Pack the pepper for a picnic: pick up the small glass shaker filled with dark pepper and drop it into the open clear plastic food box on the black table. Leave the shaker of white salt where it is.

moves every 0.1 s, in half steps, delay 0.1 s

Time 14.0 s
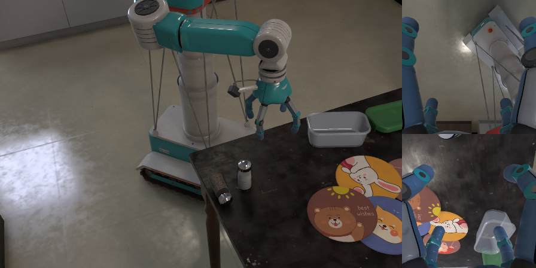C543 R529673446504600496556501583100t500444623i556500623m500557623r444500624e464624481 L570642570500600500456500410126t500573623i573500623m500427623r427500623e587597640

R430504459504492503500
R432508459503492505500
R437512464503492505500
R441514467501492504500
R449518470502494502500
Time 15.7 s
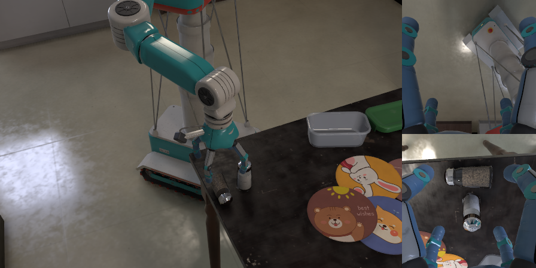C543 R500686428499600500546500589100t500444623i556500623m500557623r444500624e451624482 L570642570500600500455500410126t500573623i573500623m500427623r427500623e586597640

R497520504
R497528504
R498532502
R500534502
R502536502
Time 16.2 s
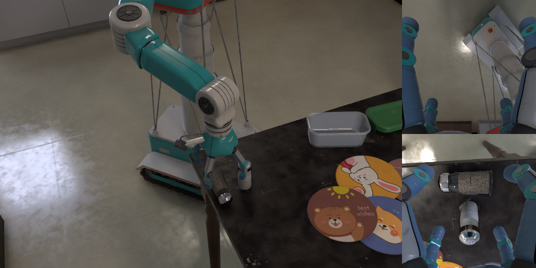C543 R499693429499600500546500589100t500444623i556500623m500557623r444500624e452628482 L570642570500600500455500410126t500573623i573500623m500427623r427500623e587597640

R500538502
R498538502
R498534500
R500532500
R498526500
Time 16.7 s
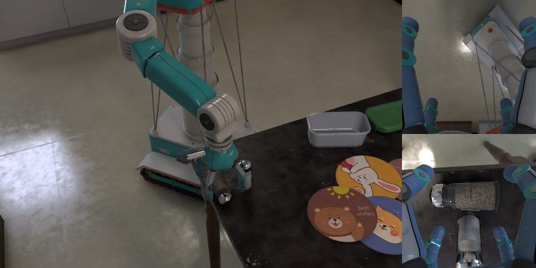C543 R500704430499600500546500589100t500444623i556500623m500557623r444500624e454633483 L570642570500600500455500410126t500573623i573500623m500427623r427500623e587597640

R498524502
R498518500
R500512502
hold
R498498500
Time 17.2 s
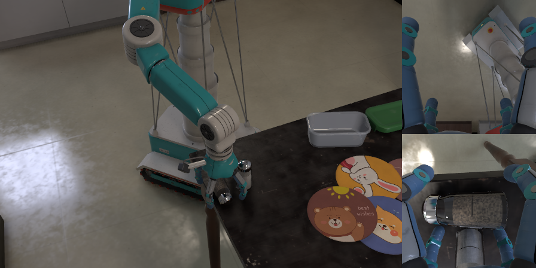C543 R500711429499600500546500589100t500444623i556500623m500557623r444500624e457637484 L570642570500600500455500410126t500573623i573500623m500427623r427500623e587597640

R498496500
hold
Rt500506500i497500500m500496500r503500500
Rt500514500i489500500m500488500r511500500
Ri489500500m500488500
Rt500507500i489500500m500488500r511500500
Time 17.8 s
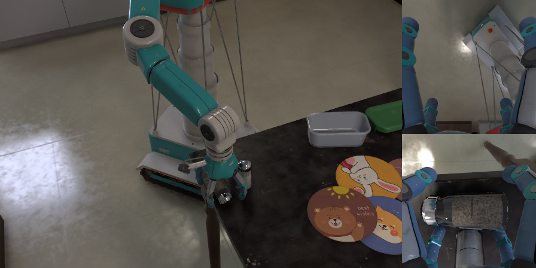C543 R500711429499600500546500589090t500450623i553500623m500553623r447500624e457637484 L570642570500600500455500410126t500573623i573500623m500427623r427500623e586597640

Rt500503500i489500500m500488500r511500500
Rt500502500i488500500m500488500r512500500
Rt500505500i488500500m500488500r512500500
Rt500511500i487500500m500488500r513500500
Rt500512500i499500500m500500499r506500500
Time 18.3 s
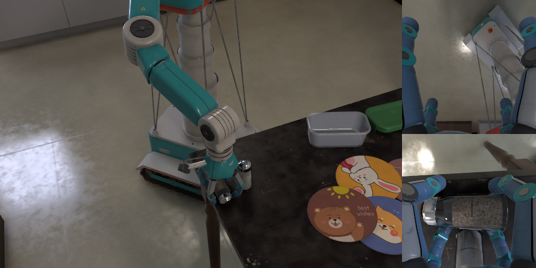C543 R500711429499600500546500589063t500459623i536500624m500535623r464500624e457637484 L570642570500600500455500410126t500573623i573500623m500427623r427500623e586597640

Rt500512500i501500499m500501499r503500499
Rt500504498i487500496m500488496r511500496
Rt500512494i470500488m500471489r526500489
Rt500522489i459500479m500460479r537500479
Rt500524488i461500478m500461478r537500477
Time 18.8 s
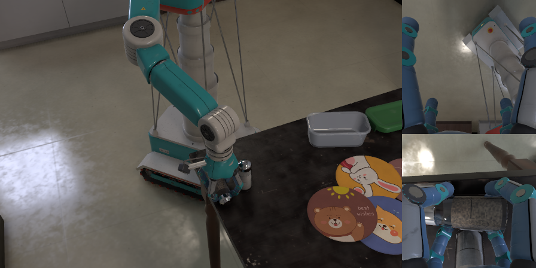C543 R500711429499600500546500589049t500469623i531500623m500531622r472500623e457637484 L570642570500600500455500410126t500573623i573500623m500427623r427500623e586597640

Rt500523489r536500478
Ri466500480m500466480r535500479
Rt500508499i490500498m500489498r512500497
Rt500501503i497500503m500496503r505500502
Rt500495505i504500505m500503505r498500505
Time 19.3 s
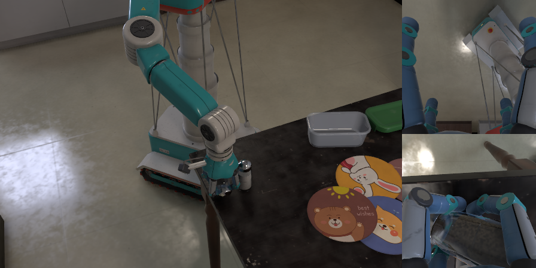C543 R500712429499600500546500589006t500486615i506500613m500506613r493500613e457637484 L570642570500600500455500410126t500573623i573500623m500427623r427500623e586597640

Rt500492504i509500505m500508505r494500504
R498490500t500492503i510500504m500509504r493500503
R498484500t500494502i509500503m500508503r493500503
R500476502t500500501i502500502m500502502r499500502
R500472502i500500501m500500501r500500501
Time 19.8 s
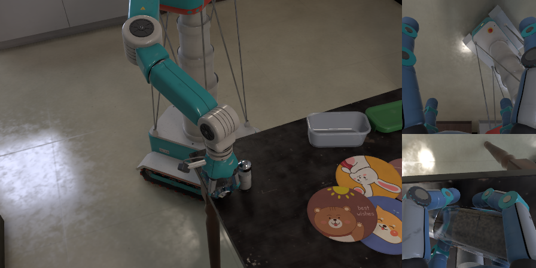C543 R500710429499600500546500589026t500476622i516500621m500515620r485500621e456636484 L570642570500600500455500410126t500573623i573500623m500427623r427500623e586597640

R498470502t500501501m500500501r500500501
R500466500i500500501
R500462502t500499500i501500500m500501500r499500500
R502456502i501500500m500501500r499500500
R502452502
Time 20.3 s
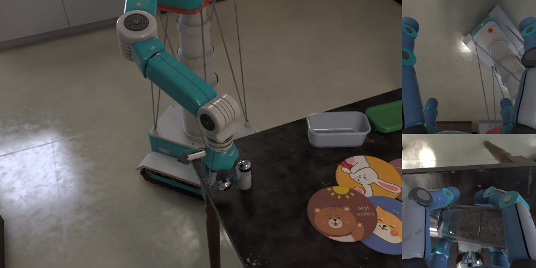C543 R500703429500600500546500589028t500476623i518500623m500517622r484500622e454632483 L570642570500600500455500410126t500573623i573500623m500427623r427500623e586597640

R504448503m500501501
R505444505
R507442505r499500500
R513444506500496498500
R521444510500490498500
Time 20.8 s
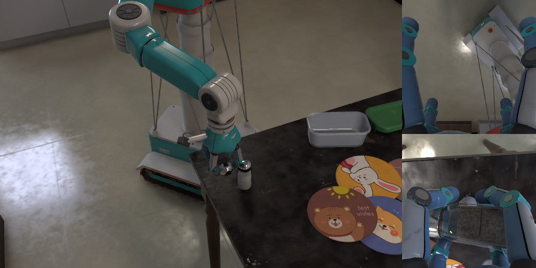C543 R501689430500600500546500589030t500476623i519500622m500519623r483500622e451625482 L570642570500600500455500410126t500573623i573500623m500427623r427500623e586597640

R527446517500484500500
R534450523498480500500
R542456526498476498500
R549462529498474498500
R553470532498474498500
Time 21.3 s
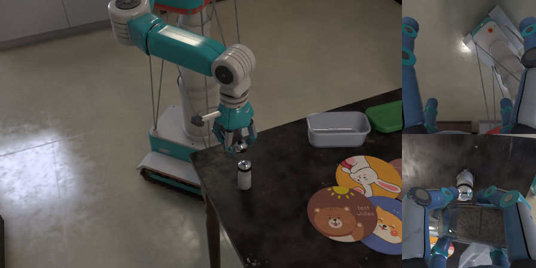C543 R510677435501600499532500595030t500476623i519500622m500519623r482500622e453621481 L570642570500600500455500410126t500573623i573500623m500427623r427500623e586597640

R555474533498474498500
R558480537500474498500
R562484540500472498500i501500500
R563488536498472498500
R563492534498474498500
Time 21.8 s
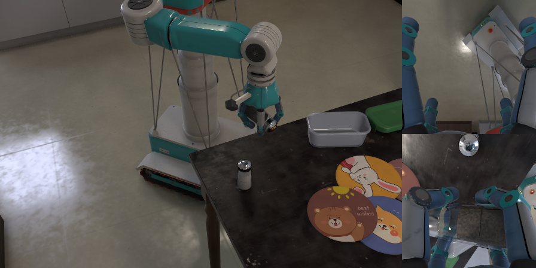C543 R526671444503600499507501600030t500476623i519500622m500519623r482500622e462621481 L570642570500600500455500410126t500573623i573500623m500427623r427500623e586597640

R563496536498474498500
R562498538498472498500
R562502538498472498500
R563502536498474498500
R561504536499474496500
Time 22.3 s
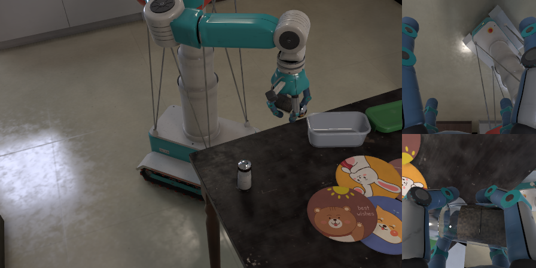C543 R544671454505600498481503598030t500476623i520500622m500519623r482500622e474624482 L570642570500600500455500410126t500573623i573500623m500427623r427500623e586597640

R559506535499474496500
R557506535498474498500
R555510535498474498500
R553514532496474497500
R551518530496476497500
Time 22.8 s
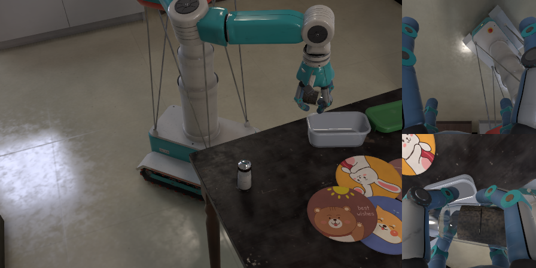C543 R560674463508600499457504590030t500476623i520500622m500519623r482500622e487626486 L570641570500600500455500410126t500573623i573500623m500427623r427500623e586597640

R549522529498478498500
R546524529498478498500
R540528524498478498500
R533530518498480498500
R526532515498484498500
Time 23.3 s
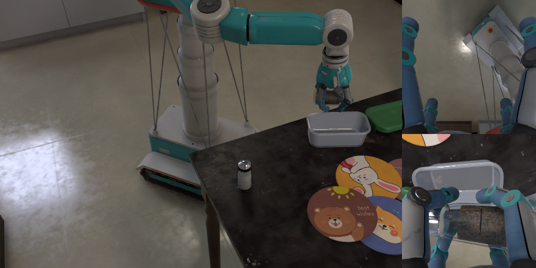C543 R574682470510600499439507579030t500476623i520500622m500519623r482500622e499629493 L570642570500600500455500410126t500573623i573500623m500427623r427500623e586597640

R518536512500488500500
R513536508500492500500
R509534508
R503532507
R499530504
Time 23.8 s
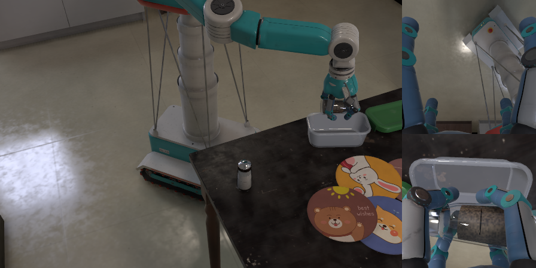C543 R579692473510599500431507572030t500476623i520500622m500519623r482500622e506633498 L570642570500600500455500410126t500573623i573500623m500427623r427500623e586597640

R500524502
R502518502
R500514502
R500510502
hold
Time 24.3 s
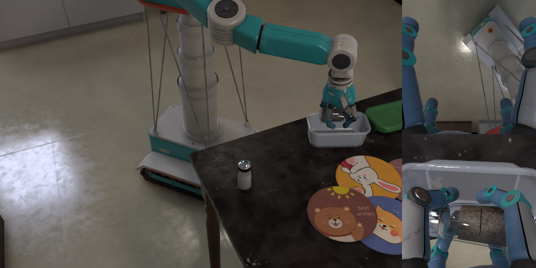C543 R580699474510599500431507572030t500476623i520500622m500519623r482500622e507636500 L570642570500600500455500410126t500573623i573500623m500427623r427500623e586597640

hold
hold
R500498500t500499501i501500501m500501500r499500501
R502500498t500496500i505500501m500506500r494500501
Rt500494500i510500501m500511500r488500501
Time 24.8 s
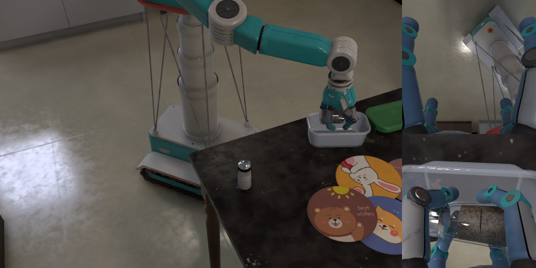C543 R580701474510599500431507572031t500475623i521500623m500520623r481500623e508636501 L570641570500600500455500410126t500573623i573500623m500427623r427500623e586597640

Rt500494500i510500500m500511500r488500500
R500496502i509500500m500509500r491500500
Ri506500499m500507499
Ri504500499
Rt500496500i506500499m500506500r496500500
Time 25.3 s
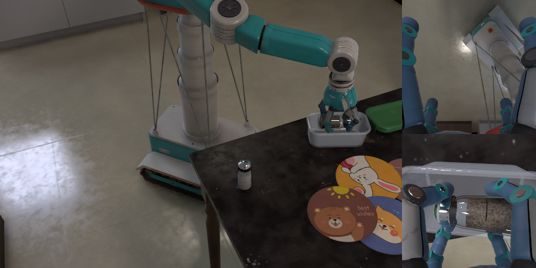C543 R581701474510599500431507572051t500468623i533500623m500533623r468500623e509636502 L570642570500600500455500410126t500573623i573500623m500427623r427500623e586597640

Rt500491500i512500499m500512500r491500500
Ri513500500m500512500
Ri511500500m500511500
Ri510500500m500510500
Ri510500500m500510500
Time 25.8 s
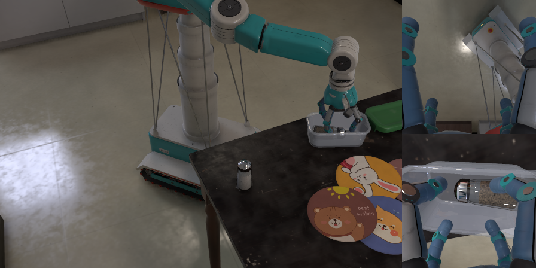C543 R581700474510599500431507572066t500460623i539500622m500539623r460500623e509635502 L570641570500600500455500410126t500573623i573500623m500427623r427500623e586597640

Rm500510500
Ri510500501m500510500
hold
hold
R498492502i510500501
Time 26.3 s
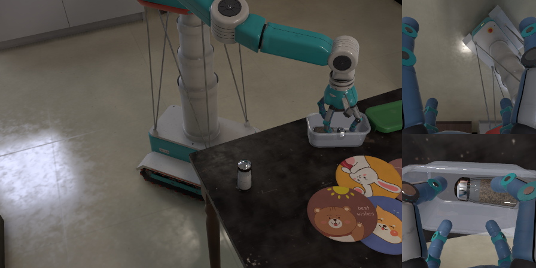C543 R581700474510599500431507572067t500460623i540500622m500540622r460500623e509635502 L570641570500600500455500410126t500573623i573500623m500427623r427500623e586597640

R498478502m500510501
R498462502
R496452501i505500500
R496464501m500505500
Ri496500500m500496500
